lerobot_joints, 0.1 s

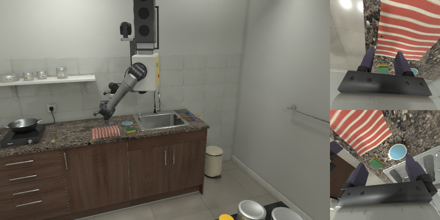R joints 11 44 -29 122 45 -104 43, 370 -280 261, 0 0 -100, 0 -100 0, 94. L joints 39 5 -79 81 39 -86 95, 394 -67 139, 0 0 -100, 37 -93 1, 50. Torso joints 698. Base. Camera -258 1824 892, 5 -95 -31, -100 -6 0
{"right_j1.pos": 11.0, "right_j2.pos": 43.9, "right_j3.pos": -28.7, "right_j4.pos": 122.2, "right_j5.pos": 45.2, "right_j6.pos": -104.0, "right_j7.pos": 43.1, "right_grip.pos": 100, "left_j1.pos": 38.5, "left_j2.pos": 5.1, "left_j3.pos": -78.7, "left_j4.pos": 81.5, "left_j5.pos": 38.6, "left_j6.pos": -86.1, "left_j7.pos": 94.7, "left_grip.pos": 54, "t1.pos": 698.4, "forward.pos": 0.0, "left.pos": 0.0, "turn_left.pos": 0.0}

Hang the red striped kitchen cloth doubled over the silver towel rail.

{"right_j1.pos": 11.0, "right_j2.pos": 43.9, "right_j3.pos": -28.7, "right_j4.pos": 122.2, "right_j5.pos": 45.2, "right_j6.pos": -104.0, "right_j7.pos": 43.1, "right_grip.pos": 100, "left_j1.pos": 37.4, "left_j2.pos": 3.5, "left_j3.pos": -79.1, "left_j4.pos": 75.8, "left_j5.pos": 37.6, "left_j6.pos": -82.2, "left_j7.pos": 92.5, "left_grip.pos": 54, "t1.pos": 698.3, "forward.pos": -0.1, "left.pos": -0.1, "turn_left.pos": 0.0}
